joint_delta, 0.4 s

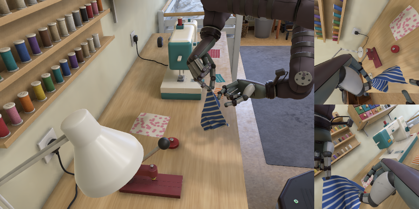R joints -18 47 23 117 44 -80 32, 623 68 183, 80 52 -29, 56 -83 6, 15, tips 15 19 139, 15 65 141, 7 35 80, -9 32 70, -22 31 63. L joints -14 53 18 45 106 -96 -146, 675 127 273, -37 46 -81, -89 -41 18, 0, tips 14 -37 139, 15 -47 142, 7 -37 65, -9 -36 58, -23 -35 52. Torso joints 462. Camera 677 841 674, 20 -81 -55, -98 -19 -8

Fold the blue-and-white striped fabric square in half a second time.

R497531494450492515485501t500501500i500500500m500500499r500500499l500500500 Lt502490497i502513494m500500501r500500500l500500500
